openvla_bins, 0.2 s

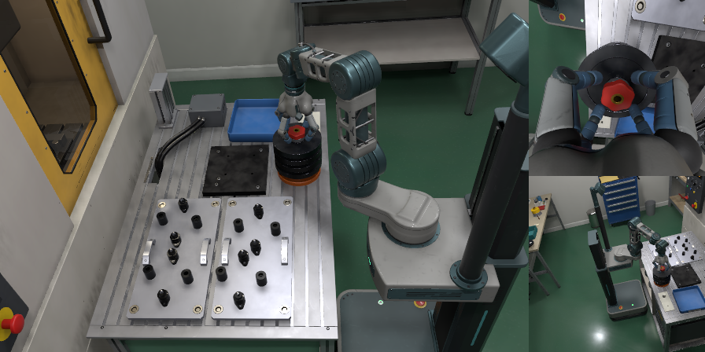R 105 -144 1595, 9 70 70, -75 -41 51, 70, tips 0 -44 157, 44 0 157, 0 45 157, -45 0 157. Base. Camera 1203, -9 -71 -70

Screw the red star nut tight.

128 128 128 121 75 75 111 128 128 128 128 128 128 128 128 128 128 128 128 128 128 128
